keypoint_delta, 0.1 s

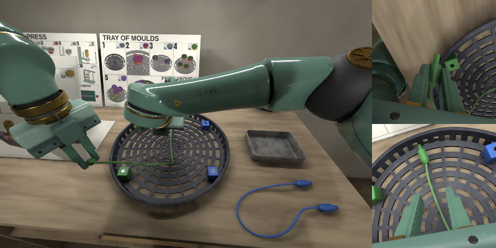R -52 314 345, 8 79 61, 99 -1 -12, 32. L -217 272 186, 10 99 -7, 57 0 82, 16. Base. Head 5 42. Camera 386, 0 67 74, 100 0 0

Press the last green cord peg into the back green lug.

R502499530500499501500500501 L500500500491500487509500512 B500500500
